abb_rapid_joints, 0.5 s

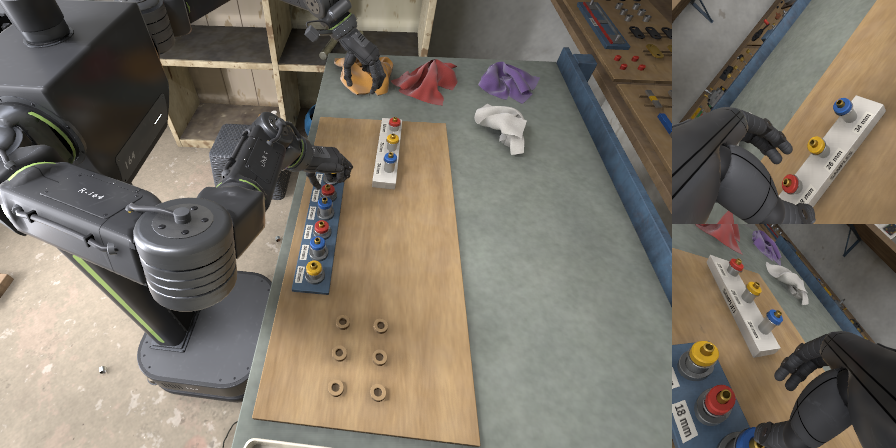R joints 93 24 -106 119 39 -61 83, 459 51 969, 9 8 -99, 85 51 12, 40, tips 13 13 104, 20 66 105, 5 65 105, -9 34 51, -18 33 46. L joints 87 76 -84 116 76 -60 26, 505 296 1044, 0 0 -100, -95 30 0, 47, tips 12 -9 104, 20 -69 105, 5 -69 105, -8 -34 55, -18 -33 50. Torso joints 745. Base. Camera 554 -509 1539, -9 61 -79, 99 12 -2
T_ROB_R: MoveAbsJ [92.5,23.7,-106.4,118.9,39.1,-60.9,82.9], vmax, fine, tool0;
T_ROB_R: g_MoveTo 40.0;
T_ROB_R: Set_thumb [12.8,13.0,104.4];
T_ROB_R: Set_index [20.0,66.0,104.9];
T_ROB_R: Set_middle [4.9,65.4,104.8];
T_ROB_R: Set_ring [-8.7,34.0,51.0];
T_ROB_R: Set_little [-18.4,33.5,46.1];
T_ROB_L: MoveAbsJ [87.4,76.0,-83.7,116.0,75.7,-59.8,26.1], vmax, fine, tool0;
T_ROB_L: g_MoveTo 47.0;
T_ROB_L: Set_thumb [12.1,-9.4,104.3];
T_ROB_L: Set_index [20.2,-69.4,105.2];
T_ROB_L: Set_middle [5.1,-68.7,105.2];
T_ROB_L: Set_ring [-8.4,-33.9,55.5];
T_ROB_L: Set_little [-18.0,-32.7,50.1];
Set_torso [744.8];
Set_base [0.0,0.0,0.0];

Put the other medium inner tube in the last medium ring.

T_ROB_R: MoveAbsJ [102.6,46.8,-109.6,125.8,54.0,-52.2,64.6], vmax, fine, tool0;
T_ROB_R: g_MoveTo 46.5;
T_ROB_R: Set_thumb [13.0,9.8,104.3];
T_ROB_R: Set_index [20.0,68.9,105.0];
T_ROB_R: Set_middle [5.4,68.8,104.7];
T_ROB_R: Set_ring [-8.7,34.1,53.7];
T_ROB_R: Set_little [-18.3,33.4,48.8];
T_ROB_L: MoveAbsJ [89.4,76.0,-85.6,115.9,76.2,-59.6,26.0], vmax, fine, tool0;
T_ROB_L: Set_thumb [12.2,-9.5,104.3];
T_ROB_L: Set_index [20.2,-70.0,105.3];
T_ROB_L: Set_middle [5.0,-68.0,105.4];
T_ROB_L: Set_little [-17.8,-32.8,50.2];
Set_torso [742.9];
Set_base [0.1,0.1,0.0];
